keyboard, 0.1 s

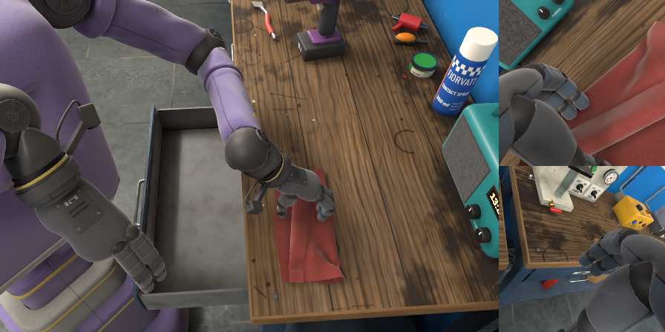R -155 476 219, 0 100 0, 75 0 -66, 83, tips 17 -11 104, 26 92 107, 7 92 107. L 96 706 404, 3 100 -1, -100 3 -3, 57, tips 17 -4 106, 26 -77 107, 7 -77 107. Camera 1585, 0 81 59, 100 1 0

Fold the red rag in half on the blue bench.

L> f1
